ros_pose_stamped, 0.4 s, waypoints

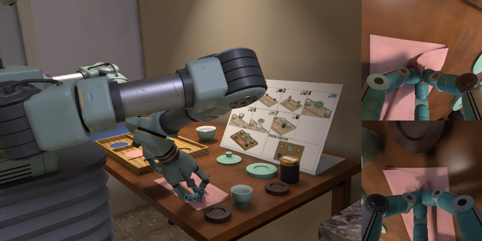R 453 -119 28, 52 0 -85, -60 71 -37, 0, tips 0 -6 142, 4 3 142, -5 0 142. L 486 56 38, 53 0 -85, 60 71 37, 1, tips 0 8 144, 7 -5 143, -7 -4 143. Base. Camera -22 -787 442, 53 81 -24, 83 -56 -7
right_pose: {position: {x: 0.4530, y: -0.1190, z: 0.0280}, orientation: {x: -0.367, y: 0.889, z: -0.105, w: 0.251}}
right_gripper: {position: 0.0000}
right_thumb: {thumb_x: 0.0000, thumb_y: -0.0056, thumb_z: 0.1421}
right_index: {index_x: 0.0043, index_y: 0.0029, index_z: 0.1423}
right_middle: {middle_x: -0.0045, middle_y: 0.0002, middle_z: 0.1419}
left_pose: {position: {x: 0.4858, y: 0.0564, z: 0.0383}, orientation: {x: 0.367, y: 0.889, z: 0.104, w: 0.255}}
left_gripper: {position: 0.0007}
left_thumb: {thumb_x: 0.0000, thumb_y: 0.0083, thumb_z: 0.1439}
left_index: {index_x: 0.0073, index_y: -0.0046, index_z: 0.1432}
left_middle: {middle_x: -0.0070, middle_y: -0.0042, middle_z: 0.1433}
base: {forward: 0.0000, left: 0.0000, turn_left: 0.000}

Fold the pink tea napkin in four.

right_pose: {position: {x: 0.4530, y: -0.1191, z: 0.0279}, orientation: {x: -0.367, y: 0.889, z: -0.106, w: 0.251}}
right_gripper: {position: 0.0286}
right_thumb: {thumb_x: 0.0000, thumb_y: 0.0148, thumb_z: 0.1270}
right_index: {index_x: -0.0215, index_y: -0.0122, index_z: 0.1165}
right_middle: {middle_x: 0.0225, middle_y: -0.0128, middle_z: 0.1168}
left_pose: {position: {x: 0.4812, y: 0.0581, z: 0.0327}, orientation: {x: 0.367, y: 0.889, z: 0.104, w: 0.255}}
left_gripper: {position: 0.0280}
left_thumb: {thumb_x: 0.0000, thumb_y: -0.0154, thumb_z: 0.1273}
left_index: {index_x: -0.0214, index_y: 0.0120, index_z: 0.1169}
left_middle: {middle_x: 0.0223, middle_y: 0.0124, middle_z: 0.1168}
base: {forward: -0.0001, left: 0.0001, turn_left: 0.000}
